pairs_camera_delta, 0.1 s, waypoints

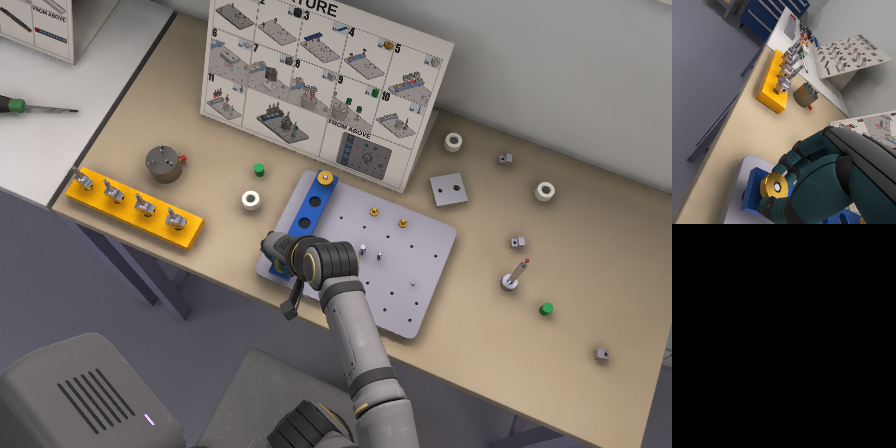R -89 66 1118, 0 38 93, -70 -67 27, 20, tips 13 23 104, 18 56 105, 3 55 105. Base. Camera 1126, 1 -38 -93

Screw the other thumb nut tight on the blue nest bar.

position x=-1 y=-1 z=+0 rotation rx=-0.2 ry=+13.4 rz=+33.7 grip=-14 thumb thumb_x=+3 thumb_y=+18 thumb_z=-6 index index_x=-1 index_y=-11 index_z=-3 middle middle_x=+0 middle_y=-5 middle_z=-2 | base forward=+0 left=+0 turn_left=+0.0
